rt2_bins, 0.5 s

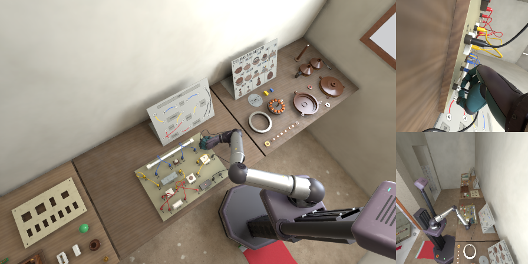R 549 359 41, 68 58 -45, -64 77 2, 0, tips 16 35 107, 19 54 107, 7 45 63, -10 43 56, -22 42 50. Base. Camera 116 640 1323, 35 -21 -91, -32 -94 9

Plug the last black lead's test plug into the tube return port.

0 126 127 129 128 128 128 255 129 129 127 128 128 128 128 128 128 128 128 128 128 128 128 128 128 128
